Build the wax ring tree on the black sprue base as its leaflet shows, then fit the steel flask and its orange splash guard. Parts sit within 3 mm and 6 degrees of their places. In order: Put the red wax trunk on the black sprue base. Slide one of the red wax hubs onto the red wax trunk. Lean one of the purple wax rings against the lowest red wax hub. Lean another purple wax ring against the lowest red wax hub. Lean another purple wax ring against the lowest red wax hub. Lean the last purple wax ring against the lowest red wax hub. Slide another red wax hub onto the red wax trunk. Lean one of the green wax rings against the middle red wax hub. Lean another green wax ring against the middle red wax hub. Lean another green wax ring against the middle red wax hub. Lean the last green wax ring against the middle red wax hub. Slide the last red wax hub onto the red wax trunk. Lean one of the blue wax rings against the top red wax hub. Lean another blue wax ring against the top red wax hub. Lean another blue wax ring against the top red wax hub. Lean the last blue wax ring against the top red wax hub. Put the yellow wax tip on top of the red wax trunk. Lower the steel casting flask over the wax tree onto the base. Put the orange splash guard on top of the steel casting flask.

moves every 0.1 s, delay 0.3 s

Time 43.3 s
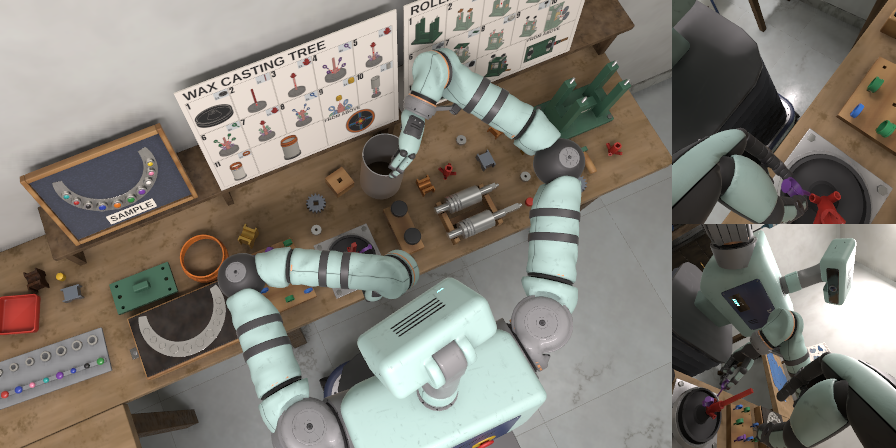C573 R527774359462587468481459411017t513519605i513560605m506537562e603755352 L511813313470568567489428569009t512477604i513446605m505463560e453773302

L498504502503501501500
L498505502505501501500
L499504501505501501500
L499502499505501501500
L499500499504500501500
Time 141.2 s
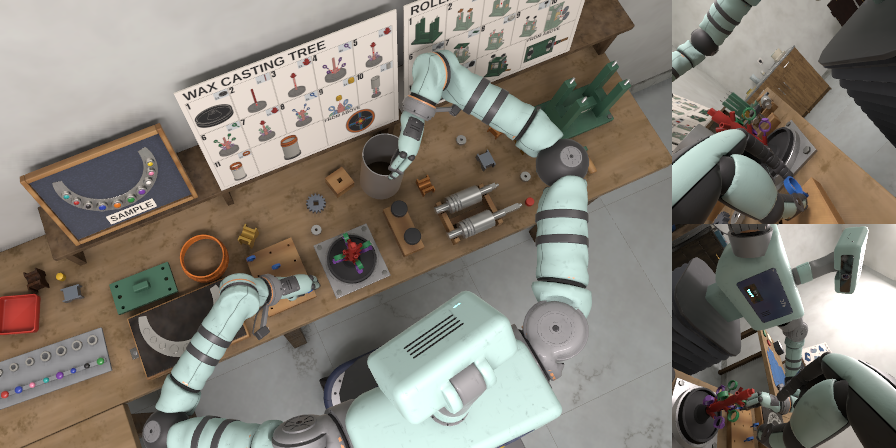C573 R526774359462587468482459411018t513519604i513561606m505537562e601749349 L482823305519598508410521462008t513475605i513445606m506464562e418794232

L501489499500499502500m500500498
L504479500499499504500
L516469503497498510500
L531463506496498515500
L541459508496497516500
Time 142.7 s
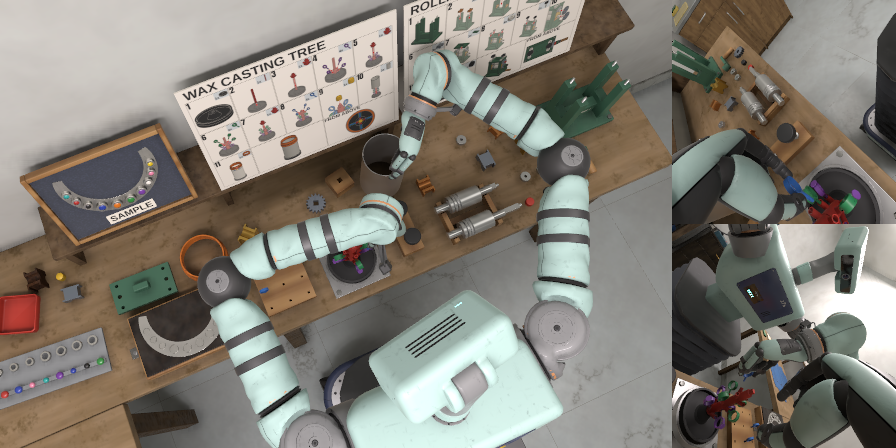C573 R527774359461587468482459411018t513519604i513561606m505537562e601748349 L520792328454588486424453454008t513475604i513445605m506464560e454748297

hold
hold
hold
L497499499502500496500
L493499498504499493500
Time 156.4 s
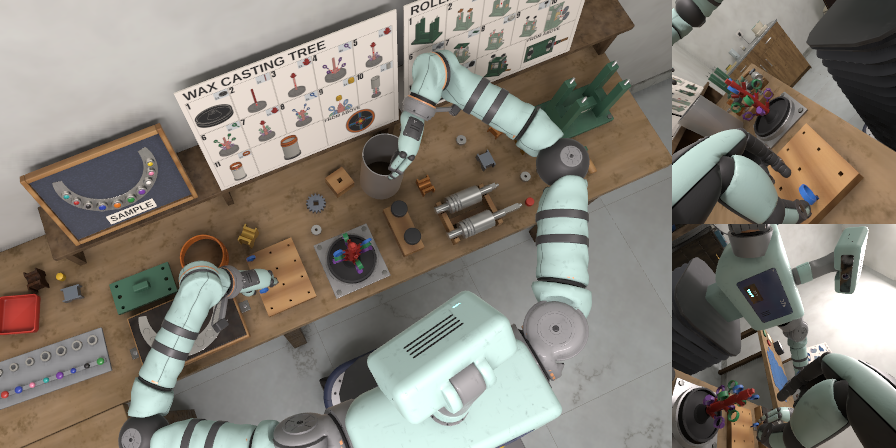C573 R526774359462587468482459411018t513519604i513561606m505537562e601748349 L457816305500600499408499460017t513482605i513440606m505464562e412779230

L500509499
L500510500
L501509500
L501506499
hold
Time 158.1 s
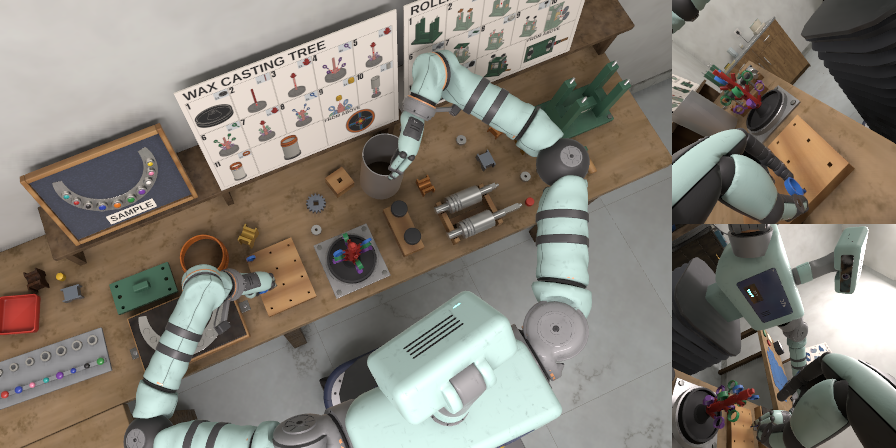C573 R526774359462587468482459411018t513519604i513561606m505537562e601748349 L457822305500600500408500460009t513477605i513447606m505463562e413782230

L530466498499527515500
L541466498500529516500
L550467497502529516500
L556469497504529516500
L559473497506529515500
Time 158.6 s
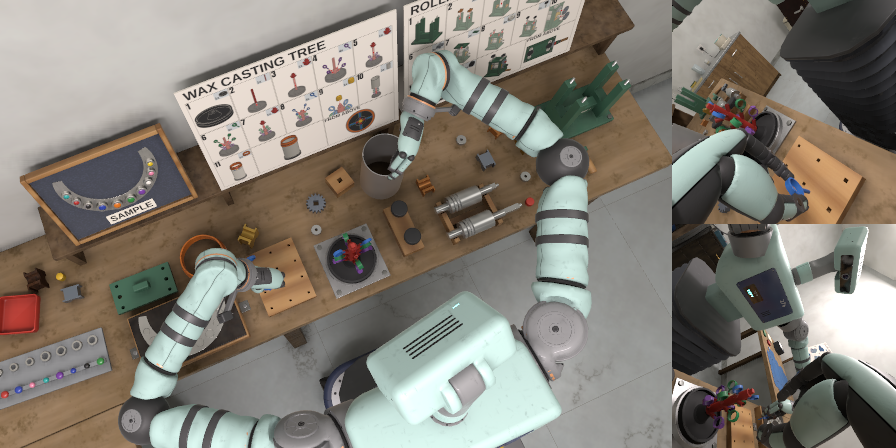C573 R526774359462587468482459411018t513519604i513561606m505537562e601748349 L466808305482598502402482492008t513476605i513447606m505463559e413772248

L559477498508528513500
L555482500509528512500e546481556
L549488502510529511500e547487546
L539495505512529510500e541494533
L527502508513529508500e530506521
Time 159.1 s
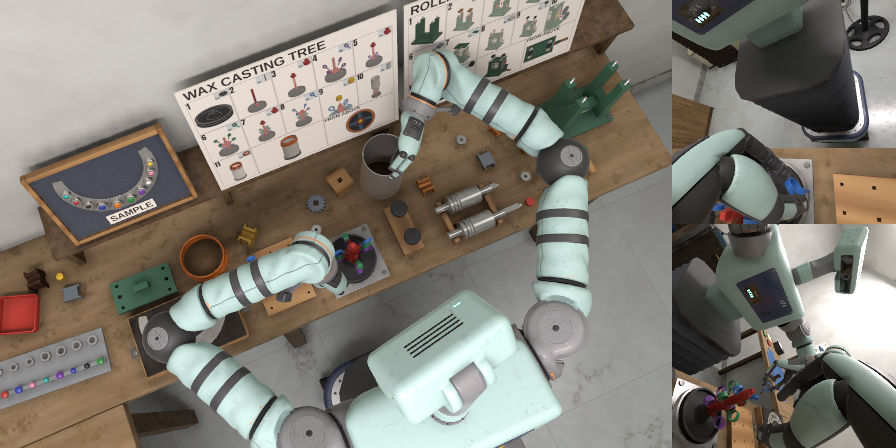C573 R527774359462587468482459411018t513519604i513561606m505537562e601748349 L495793305462588529420453538008t513476605i513447606m505463559e432758282

L514507509511524506500e516517510
L502510510508515503500e504522502
L497509508505508501500
hold
hold
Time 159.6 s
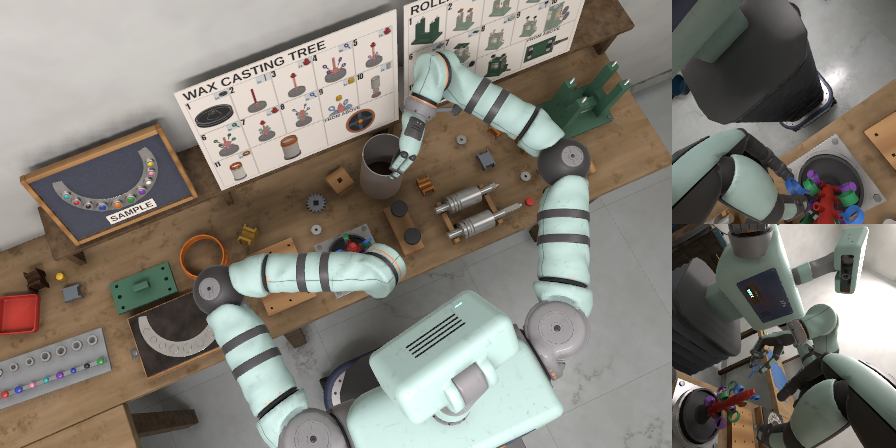C573 R527774359461587468482459411018t513519604i513561606m505537562e601748349 L512793311471572563455432558008t513476605i513447606m505463559e446761293

hold
L500499499
L500500499503500503500
L501502499509499507500
L501503500510499507500
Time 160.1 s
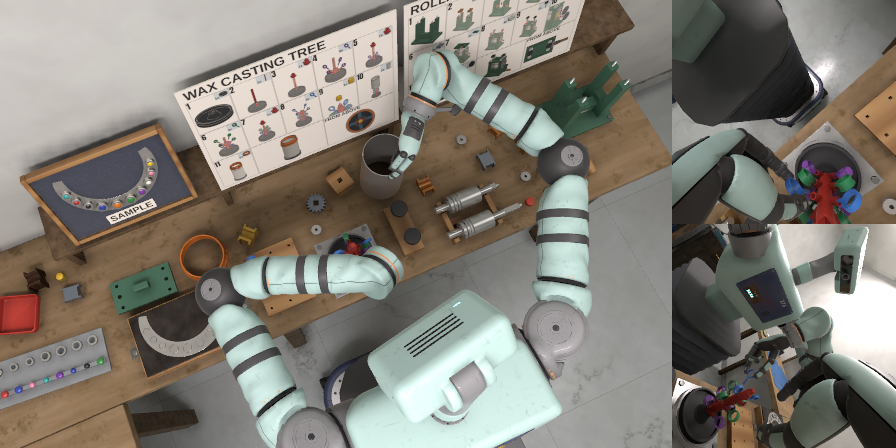C573 R527774359461587468482459411018t513519604i513561606m505537562e602748349 L511795313473570566458430558008t513476605i513447606m505463559e446763293

L500503501
L499504503502499502500
L498505503503498502500
L499504502505498502500
L500503500505499502500
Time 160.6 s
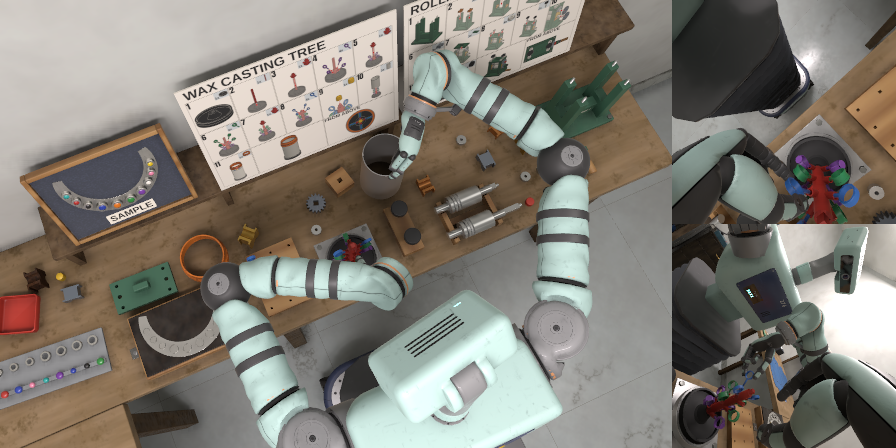C573 R527774359461587468482459411018t513519604i513561606m505537562e602748349 L511798314466560573464421549008t513476605i513447606m505463559e449761295

L500502499504499502500
hold
hold
hold
hold
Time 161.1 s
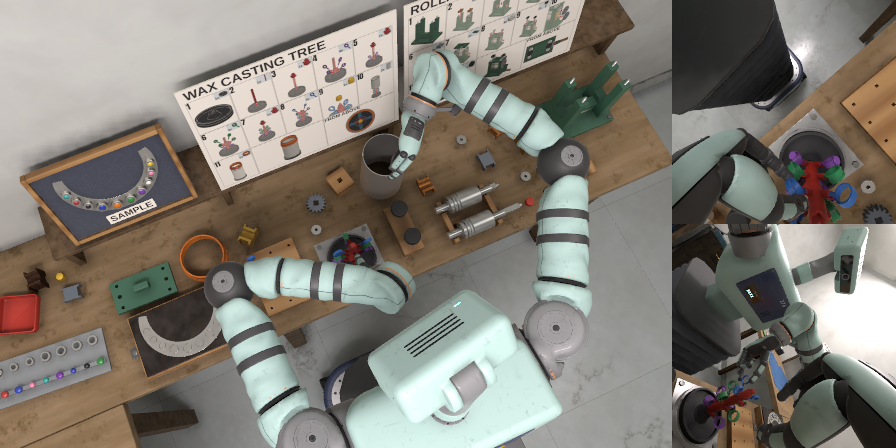C573 R527774359461587468482459411018t513519604i513561606m505537562e602748349 L510799316463553576466416542008t513476605i513447606m505463559e450761295

hold
L499499498
hold
hold
hold
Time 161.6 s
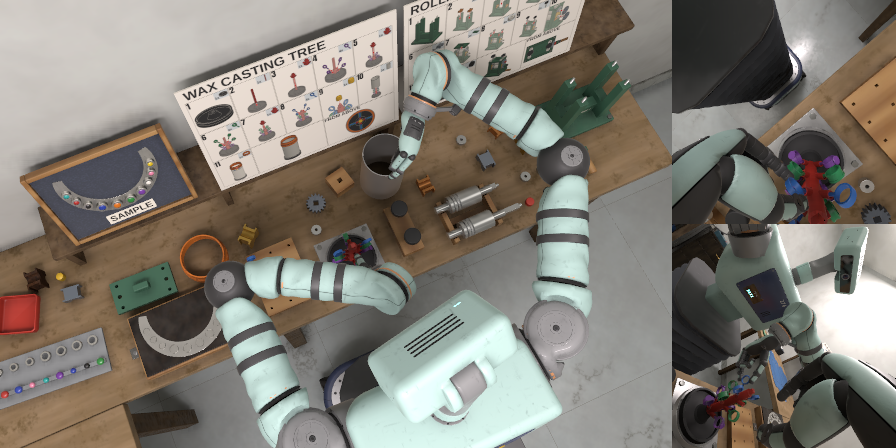C573 R527774359461587468482459411018t513519604i513561606m505537562e602748349 L510800315463553576465416542008t513476605i513447606m505463559e450761295

L500498499499500501500
L500498499498499501500
hold
L501498499498499500500
hold
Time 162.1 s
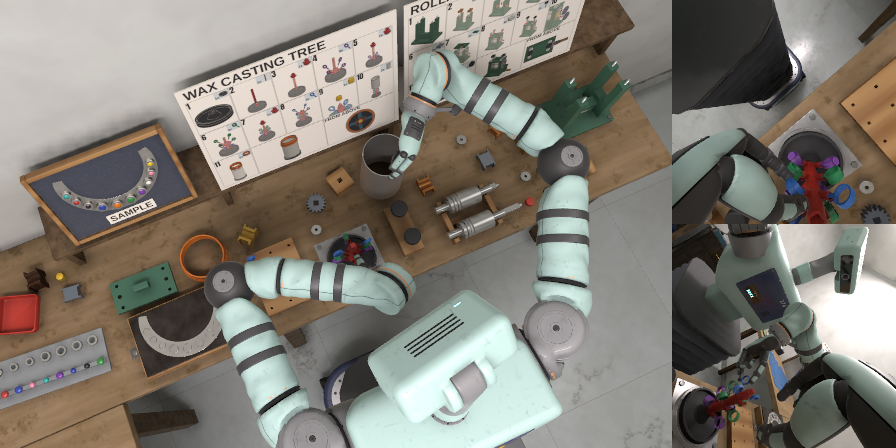C573 R527774359461587468482459411018t513519604i513561606m505537562e602748349 L510800315462554575466416543008t513476605i513447606m505463559e450760296

hold
hold
hold
hold
Lt499498500i500502500
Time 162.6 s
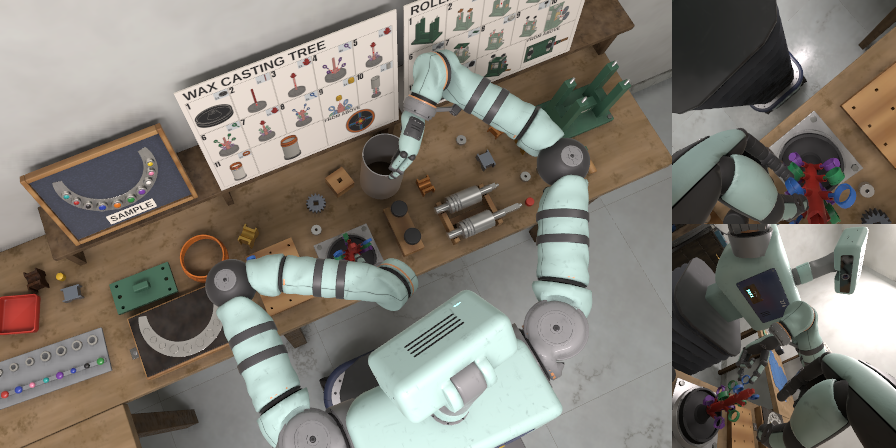C573 R527774359461587468482459411018t513519604i513561606m505537562e602748349 L511799315461556573466417545008t513476605i513447606m505463559e451759296

Lt501500500i500501500
Lt500501500i500499500
Lt500502500i500498500
Lt500502500i500497500
Lt500503500i500497500
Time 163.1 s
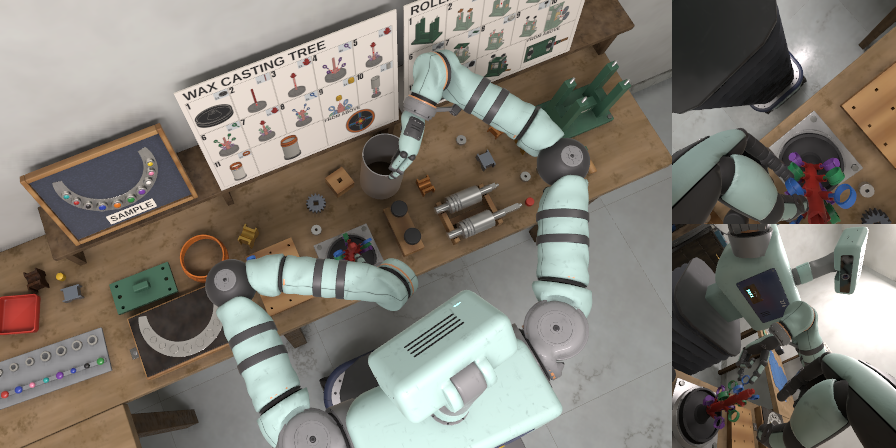C573 R527774359461587468482459411018t513519604i513561606m505537562e602748349 L510799315461556573466417545010t513477605i513447606m505463559e451759296

Lt500505499i500494499m500500501
Lt500502499m500500502
Lt500501500
Li500499500m500500502
L502495495499498500500
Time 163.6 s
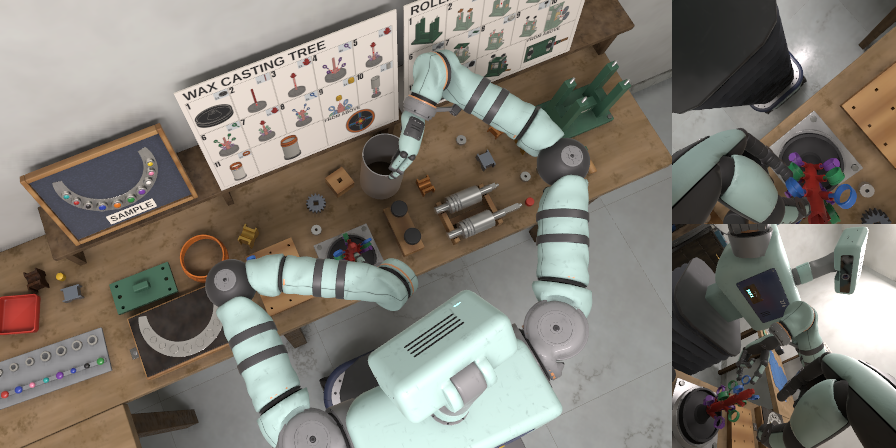C573 R527774359461587468482459411018t513519604i513561606m505537562e602748349 L510799315461556573466417545016t513482605i513442606m505463560e451759296

L506489487498496499500
L503486484494490496500e501485500
L493487488489480492500e489490494
L478491495486474489500e473499485
L463496502486472486500
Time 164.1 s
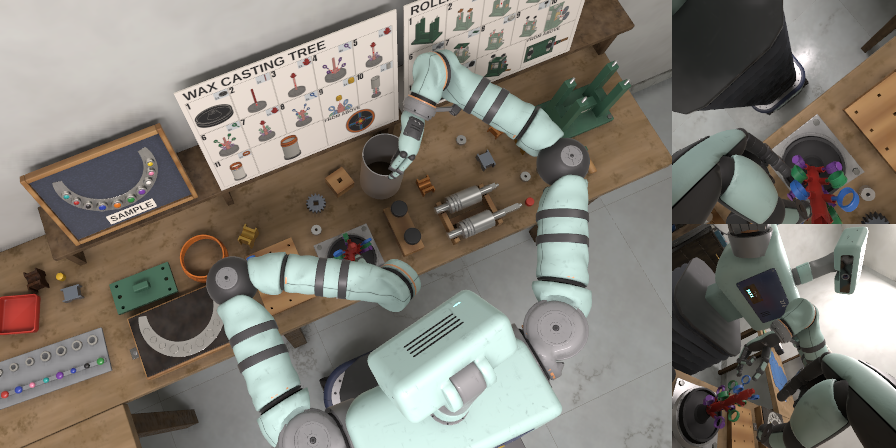C573 R527774359461587468482459411018t513519604i513561606m505537562e602748349 L512796311457560568460420545018t513482605i513439605m505464562e452754296

L450500508488472485500
L441505512489472484500
L437509514491473484500
L436512516494474484500e465528451
L437516518496474483500
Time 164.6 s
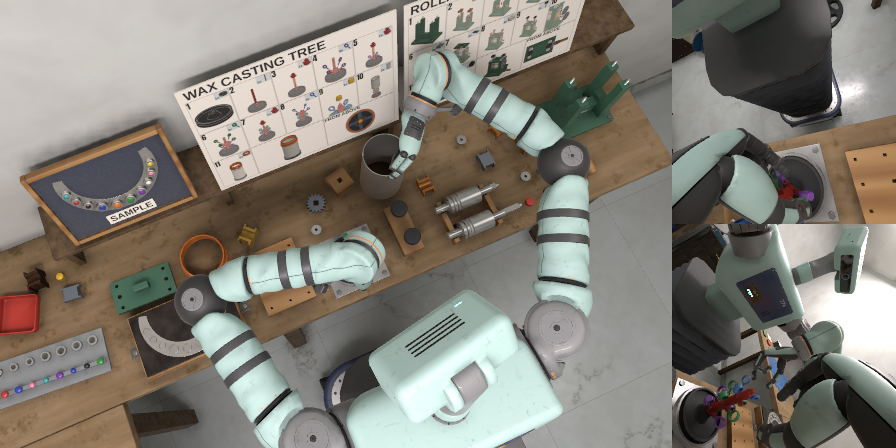C573 R526774359461587468482459411018t513519604i513561606m505537562e602748349 L490796312453585525421447531018t513482605i513439605m505464562e430758280

L440519517497473482500
L446522515499473483500
L456524513501474483500
L470524509502476485500
L484522504503481488500
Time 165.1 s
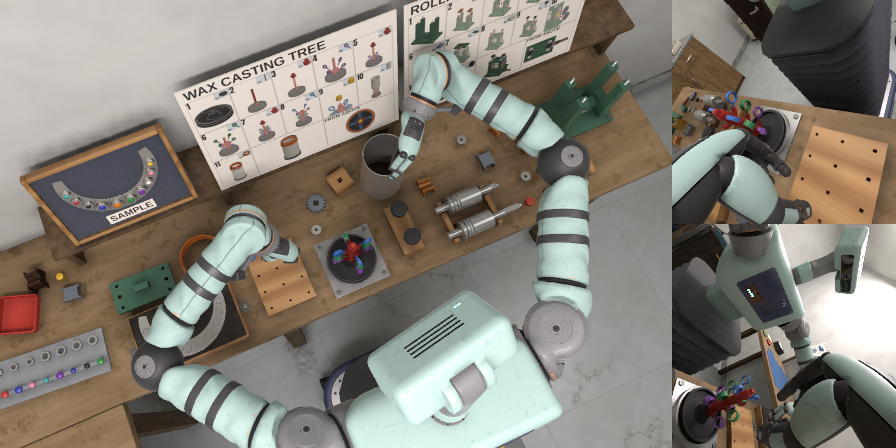C573 R526774359461587468481459411018t513519604i513561606m505537562e602748349 L460805320476597500403476493018t513482605i513439605m505464562e416772256

L494515501503488492500
L499506500502495497500
hold
hold
hold
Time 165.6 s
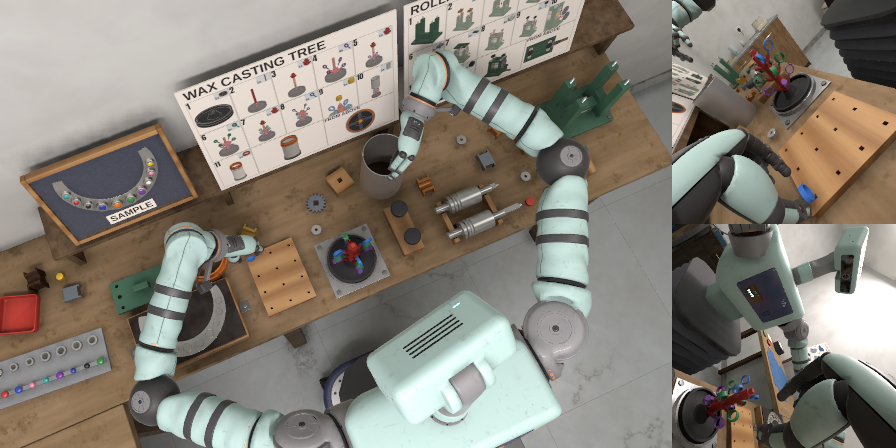C573 R526774358462587468482459411018t513519604i513561606m505537562e602748349 L449816323500600499409499459018t513482605i513439605m505464562e415781245

hold
hold
L503498499
hold
hold
hold
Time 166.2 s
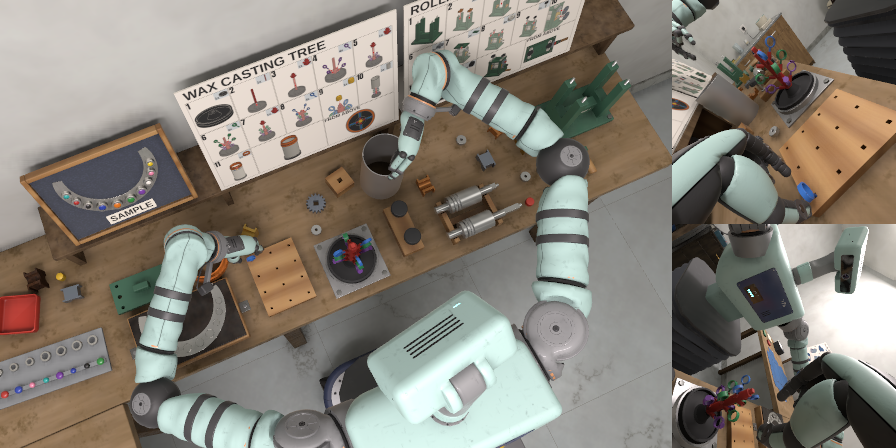C573 R526774359462587468482459411018t513519604i513561606m505537562e601748349 L449816323500600499409499459018t513482605i513439605m505464562e415781246

L500502500501499500500
L500506501501498499500
L500509501
L501510500
L501509499
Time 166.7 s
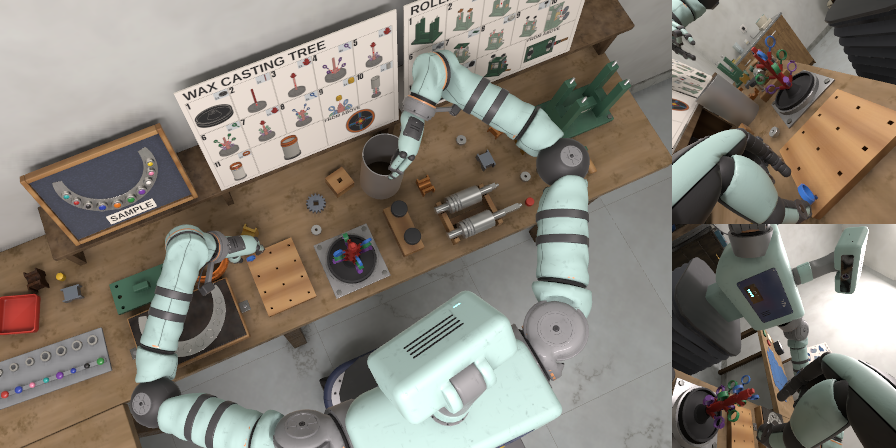C573 R526774359462587468482459411018t513519604i513561606m505537562e601748349 L449817324500600500409500458018t513482605i513439605m505464562e415782245

L501506499
L501502499
hold
hold
Lt500496500i500503500
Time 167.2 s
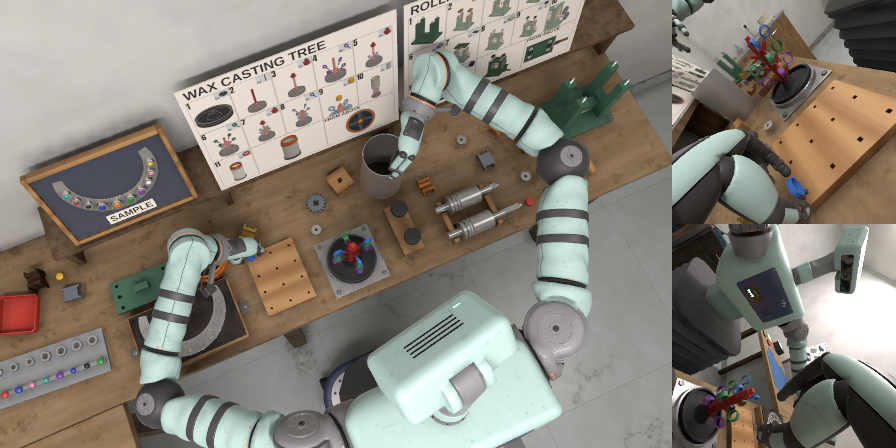C573 R526774359462587468482459411018t513519604i513561606m505537562e601748349 L449823324501600500409500458018t513482605i513439605m505464562e416785245

Lt500494500i500505500
Lt500494500i500505500
Lt500495500i500505500
Lt500495500i500505500
Lt500498499i500502499
L500497499t500497499i500503499m500500499
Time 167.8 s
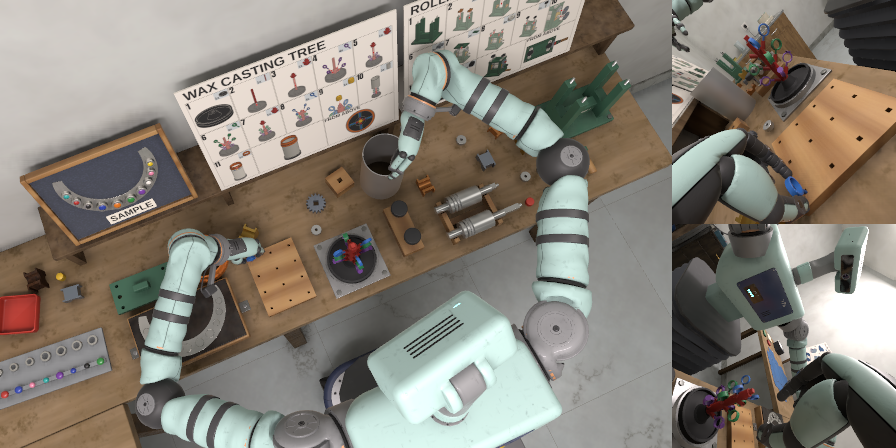C573 R526774359462587468482459411018t513519604i513561606m505537562e601748349 L449823324501600500409500458010t513476605i513444606m506464562e416785245

L501488499500498501500m500500498
L503478500499495503500
L510471503495486506500m500500498
L518467507491476509500
L529466512489472510500
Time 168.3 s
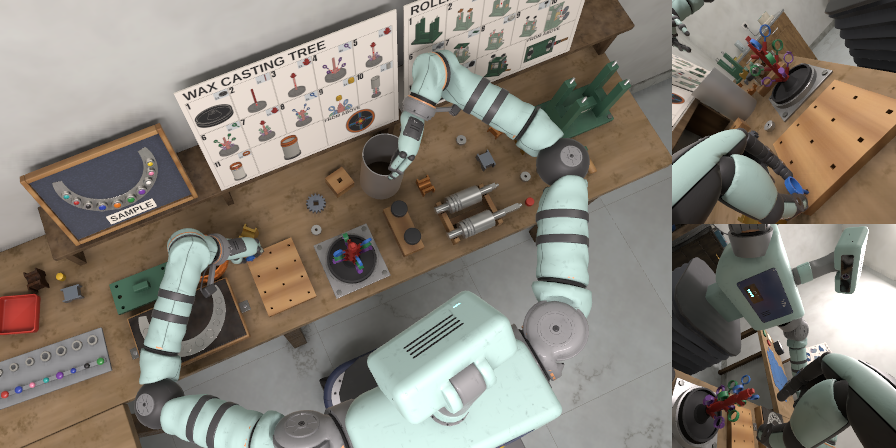C573 R526774359462587468482459411018t513519604i513561606m505537562e601748349 L449819324499600500410499456009t513476605i513445605m506463561e415782245

L538466516488472510500
L545468519487472508500
L550470520486471506500e529467556
L552474519486471505500
L552478517486471503500
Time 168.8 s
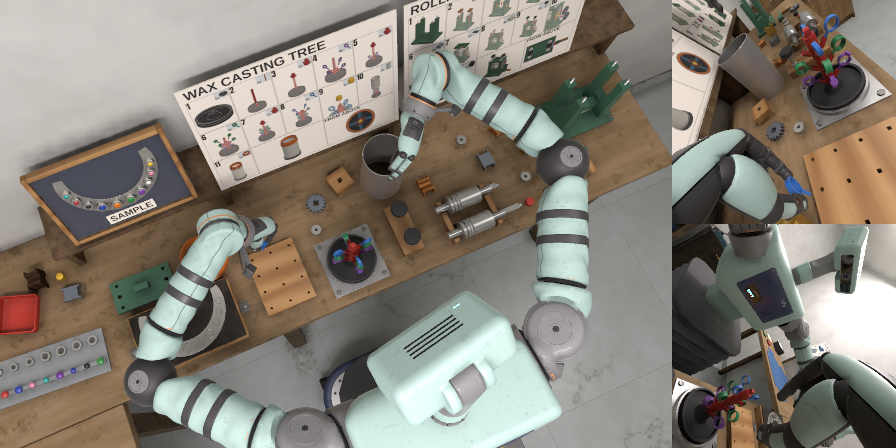C573 R526774359462587468482459411018t513519604i513561606m505537562e601748349 L463802330487597477441474424009t513476605i513445605m506463560e419763264

L548484512486471501500
L543490508486472500500
L535498502485472498500
L526505495486473497500
L516510491491480497500
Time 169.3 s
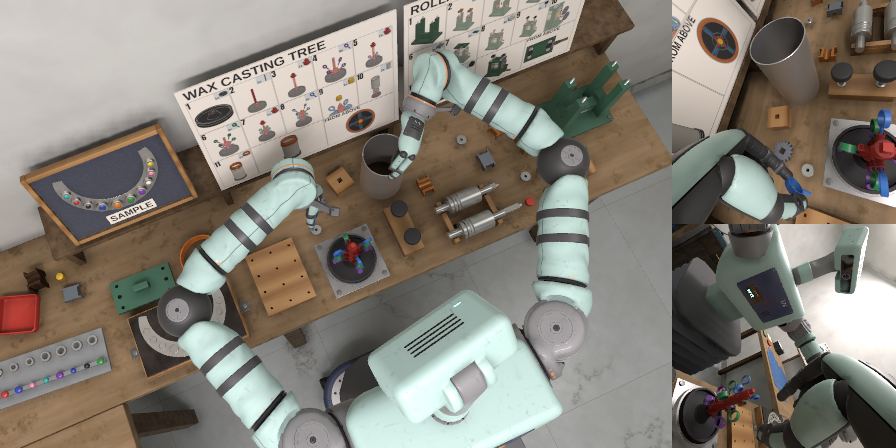C573 R527774359461587468482459411018t513519604i513561606m505537562e602748349 L493791339505583445493445417009t513476605i513445605m506463559e439746287

L507510489496489498500
L502506492498496499500
L500501496
hold
hold
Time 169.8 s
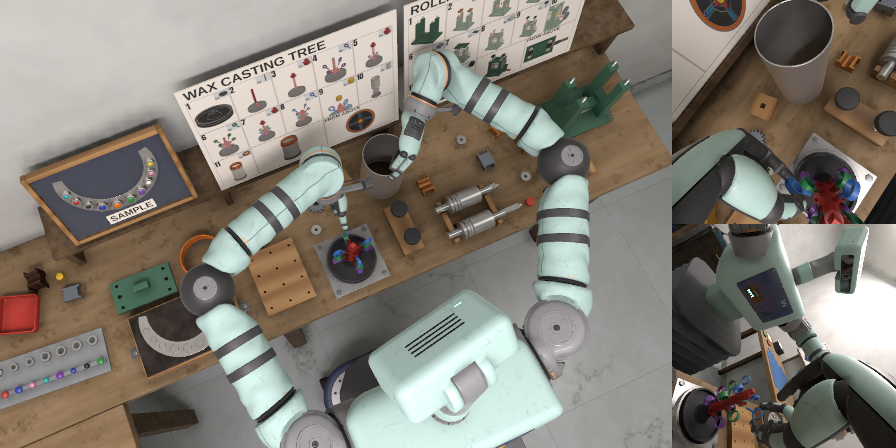C573 R527774359461587468482459411018t513519604i513561606m505537562e602748349 L502795335526573437515433428009t513476605i513445605m506463559e443745290

hold
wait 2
L498499499
hold
hold
L500498498
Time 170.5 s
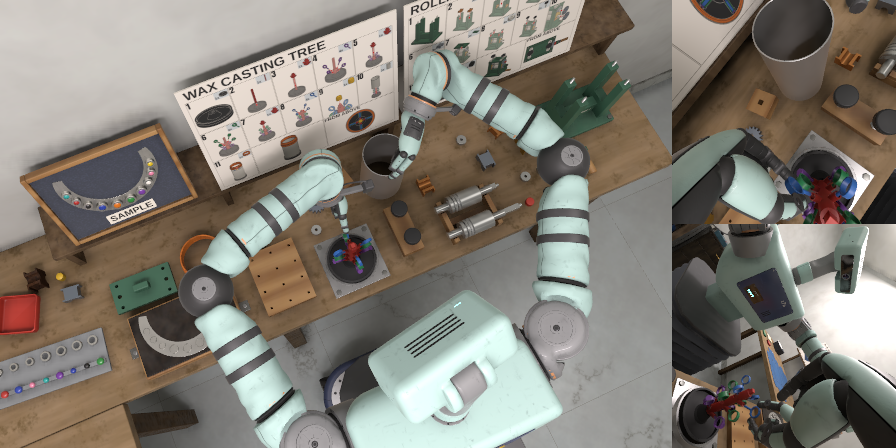C573 R527774359461587468482459411018t513519604i513561606m505537562e602748349 L502795335526573437515432428009t513476605i513445605m506463559e443745290

hold
L500499498499498499500
L499500497497495498500
L499501496496495498500
L501503496
L502504495498500499500
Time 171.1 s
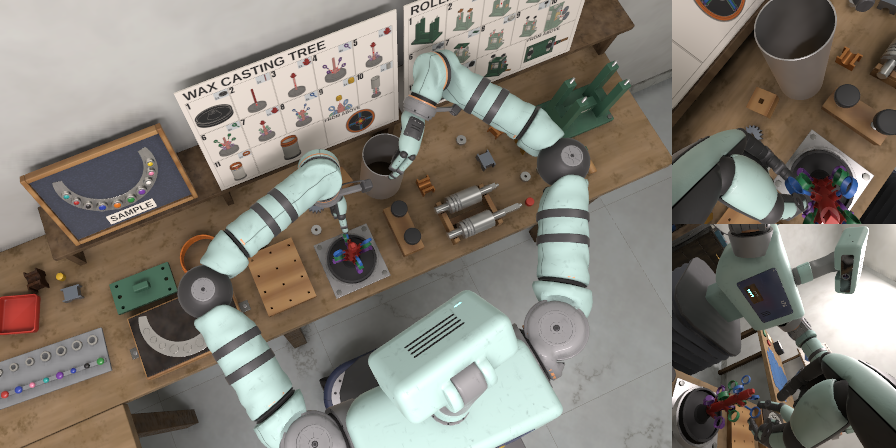C573 R527774359461587468482459411018t513519604i513561606m505537562e602748349 L501796335529571436516431430009t513476605i513445605m506463559e442745290

L502504495497501499500
L502504496495501499500
L501503498495501498500
L500502498496501498500
hold
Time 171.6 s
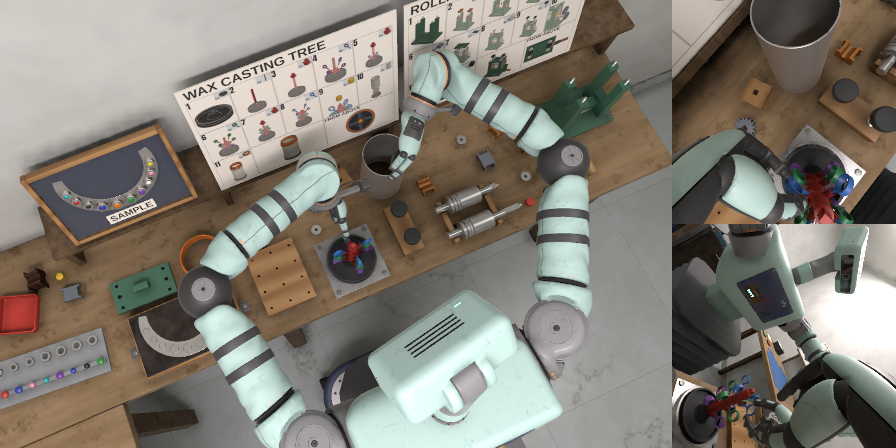C573 R527774359461587468482459411018t513519604i513561606m505537562e602748349 L502798333531566432516426435009t513476605i513445605m506463559e443747290

hold
hold
L501498499500500502500
L501498499500500503500
L501498499500501503500
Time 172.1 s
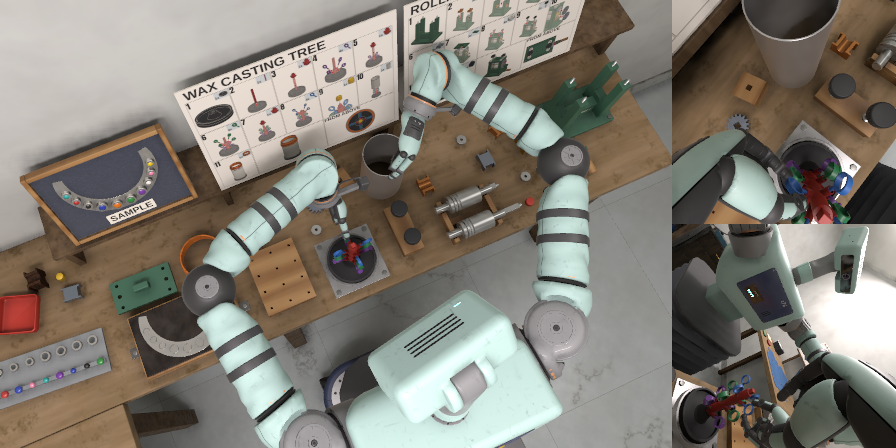C573 R527774359461587468482459411018t513519604i513561606m505537562e602748349 L502799333532563429514423438009t513476605i513445605m506463559e443748291

L501498499501501503500
hold
L500499498
hold
hold
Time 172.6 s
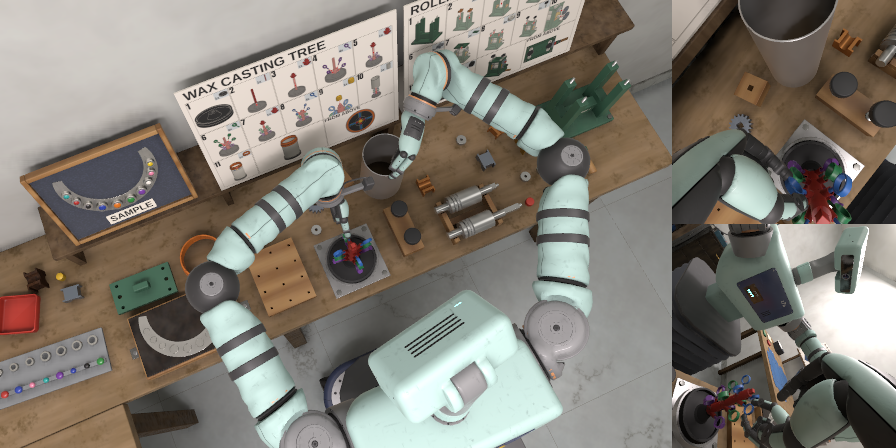C573 R527774359461587468482459411018t513519604i513561606m505537562e602748349 L503799333528565429517424437009t513476605i513445605m506463559e445746292

hold
hold
hold
hold
Lt499497499
